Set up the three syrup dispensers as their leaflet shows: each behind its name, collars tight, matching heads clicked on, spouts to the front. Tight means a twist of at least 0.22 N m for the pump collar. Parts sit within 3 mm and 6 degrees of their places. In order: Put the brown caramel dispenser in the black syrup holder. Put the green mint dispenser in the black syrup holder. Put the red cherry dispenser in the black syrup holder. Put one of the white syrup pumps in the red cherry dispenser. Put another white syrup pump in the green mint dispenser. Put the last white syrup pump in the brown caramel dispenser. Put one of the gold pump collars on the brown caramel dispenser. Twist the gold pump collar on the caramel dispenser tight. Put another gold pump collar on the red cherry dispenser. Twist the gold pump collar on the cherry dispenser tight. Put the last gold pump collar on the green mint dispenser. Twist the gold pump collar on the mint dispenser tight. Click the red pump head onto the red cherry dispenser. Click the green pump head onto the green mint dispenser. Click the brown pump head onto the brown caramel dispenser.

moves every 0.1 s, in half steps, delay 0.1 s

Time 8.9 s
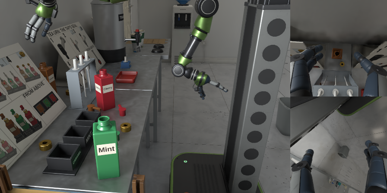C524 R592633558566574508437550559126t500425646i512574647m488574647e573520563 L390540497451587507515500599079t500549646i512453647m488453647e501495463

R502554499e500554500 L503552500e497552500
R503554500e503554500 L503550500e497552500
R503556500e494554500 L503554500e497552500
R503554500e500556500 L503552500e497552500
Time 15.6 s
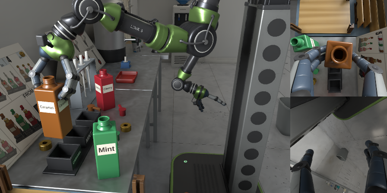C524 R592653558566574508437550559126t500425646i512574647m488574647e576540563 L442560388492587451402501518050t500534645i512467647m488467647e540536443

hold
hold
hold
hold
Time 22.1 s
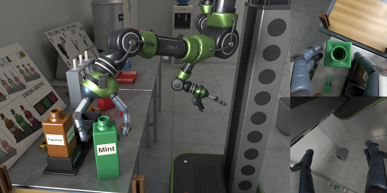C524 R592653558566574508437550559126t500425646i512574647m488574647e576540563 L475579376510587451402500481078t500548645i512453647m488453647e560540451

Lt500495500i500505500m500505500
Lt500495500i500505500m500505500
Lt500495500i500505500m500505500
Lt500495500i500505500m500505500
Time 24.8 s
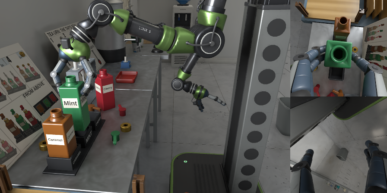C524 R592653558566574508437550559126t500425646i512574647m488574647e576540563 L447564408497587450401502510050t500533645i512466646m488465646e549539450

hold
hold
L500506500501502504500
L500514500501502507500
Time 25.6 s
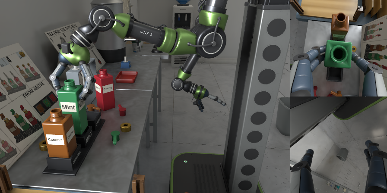C524 R592653558566574508437550559126t500425646i512574647m488574647e576540563 L446568408493587451401499511050t500533645i512466646m488465646e550539451

L501530502
L503534500
L501536502
L501534502
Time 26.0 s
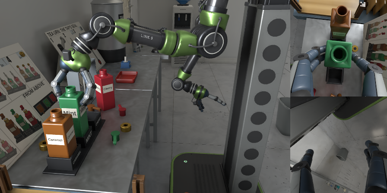C524 R592653558566574508437550559126t500425646i512574647m488574647e576540563 L447573408494587451401499511050t500533645i512466646m488465646e551539451

L501526502
L503520500
L502512499
hold
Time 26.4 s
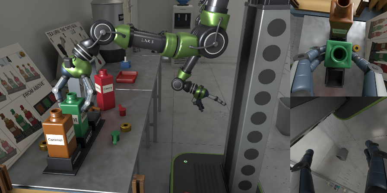C524 R592653558566574508437550559126t500425646i512574647m488574647e576540563 L447577409494587451401499511050t500533645i512466646m488465646e552539451

hold
L501500502
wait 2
L501500502500500500500t500489498i500509499m500509499
Lt500501500i500501500m500501500
Lt500501500i500499500m500499500
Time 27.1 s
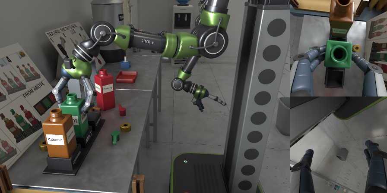C524 R592653558566574508437550559126t500425646i512574647m488574647e575540563 L447578408494587451401499511051t500533645i512465646m488465646e552539451

Lt500502500i500498500m500498500
Lt500503500i500497500m500497500
L502500499t500509500i500492500m500492500
Lt500514500i500488500m500488500
Lt500511500i500491500m500491500
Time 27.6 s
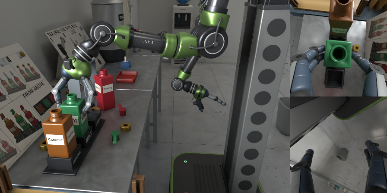C524 R592653558566574508437550559126t500425646i512574647m488574647e576540563 L446578409494587451401499511065t500540645i512459647m488459647e552539451

hold
Lm500499500
L503480500
L503450500
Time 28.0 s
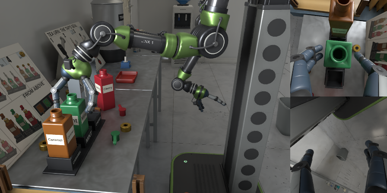C524 R592653558566574508437550559126t500425646i512574647m488574647e576540563 L446578408494587451401499511080t500549645i512452646m488452647e552539451

L505418512501504502500
L508394530503508500500
L514398565507520499500
L523422602510534496500
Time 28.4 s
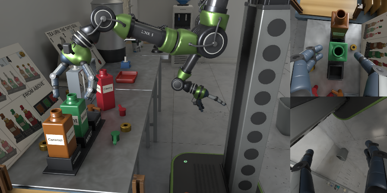C524 R592653558566574508437550559126t500425646i512574647m488574647e576540563 L447568410492587451401499513080t500549645i512452646m488452647e551539451

L530450631514548495500
L534468648517558493500
L536480652520564490500
L535488655521568487500
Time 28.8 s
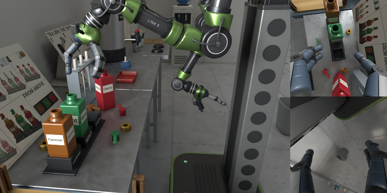C524 R592653558566574508437550559126t500425646i512574647m488574647e576540563 L451557432483591462408499539080t500549645i512452646m488452647e555539453

L534496654518566487500
L533502652517562485500
L528512638514552488500
L524522615511538491500
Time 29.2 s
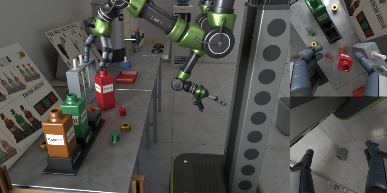C524 R592653558566574508437550559126t500425646i512574647m488574647e576540563 L456556454479595475425500566080t500549645i512452646m488452647e559540454

L518526580508524493500
L513518545505514496500
hold
hold
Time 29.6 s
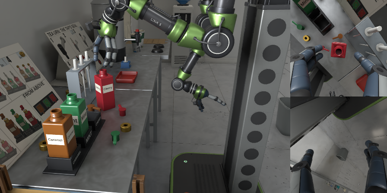C524 R592653558566574508437550559126t500425646i512574647m488574647e576540563 L459560470479596483439500579080t500549645i512452646m488452647e560540454

hold
hold
L501524502
L501548502
L503570500
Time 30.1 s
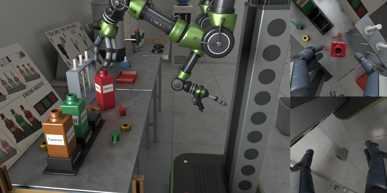C524 R592653558566574508437550559126t500425646i512574647m488574647e576540563 L459560470479596484439500579080t500549645i512452646m488452647e560540454

L503574500
L503568500
L503556500
L503544500
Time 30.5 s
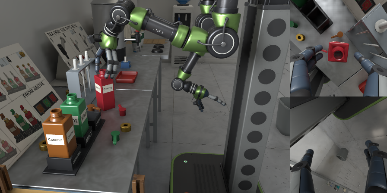C524 R592653558566574508437550559126t500425646i512574647m488574647e576540563 L459572470480597484439500579080t500549645i512452646m488452647e564540454

L503534500
L502520499
hold
hold
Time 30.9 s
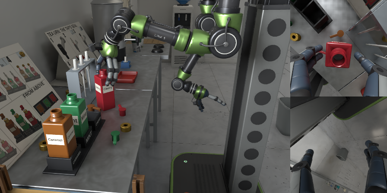C524 R592653558566574508437550559126t500425646i512574647m488574647e576540563 L459578471479597484439500579080t500549645i512452646m488452647e565540453

hold
Lt500495500i500504500m500504500
Lt500494500i500505500m500505500
Lt500494500i500505500m500505500
Lt500494500i500505500m500505500
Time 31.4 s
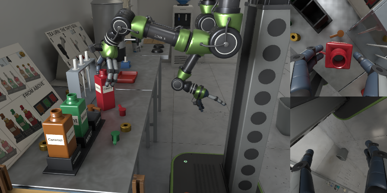C524 R592653558566574508437550559126t500425646i512574647m488574647e576540563 L459579470479597484439500579076t500547645i512454646m488454647e565540453

Lt500494500i500505500m500505500
Lt500495500i500505500m500505500
Lt500495500i500505500m500505500
Lt500495500i500505500m500505500
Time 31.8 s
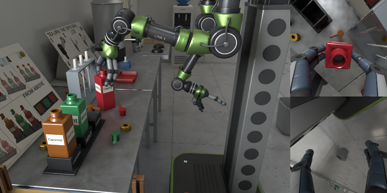C524 R592653558566574508437550559126t500425646i512574647m488574647e576540563 L459579470479597484439500579061t500539645i512460646m488460647e565540453

Lt500495500i500505500m500505500
Lt500495500i500505500m500505500
Lt500497500i500502500m500502500
Lt500489498i500508499m500508499
Lt500480495i500515497m500515497
Lt500478493i500517496m500517496
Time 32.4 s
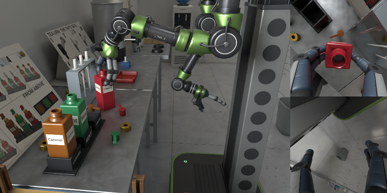C524 R592653558566574508437550559126t500425646i512574647m488574647e576540563 L459579470479597484439500579053t500535645i512465647m488465647e565540453

L503494500t500478494i500519496m500519496
L502464499500496500500
L499432490500490500500
L491408460500470500500
